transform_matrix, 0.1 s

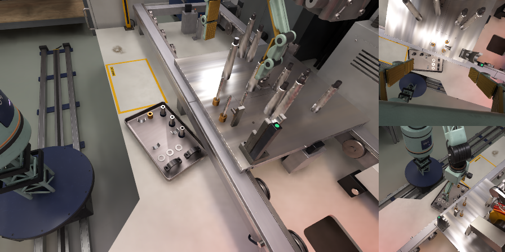R 763 -272 466, 1 -1 -100, 21 -98 1, 176. Base. Camera 473 -614 727, 31 53 -79, 91 -39 9
matrix: 0.979 0.205 0.010 0.763 0.205 -0.979 -0.006 -0.272 0.009 0.008 -1.000 0.466; gripper: 0.176
base: 0.000 0.000 0.000

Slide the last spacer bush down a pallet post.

matrix: 0.979 0.205 -0.002 0.761 0.205 -0.979 -0.003 -0.272 -0.003 0.003 -1.000 0.465
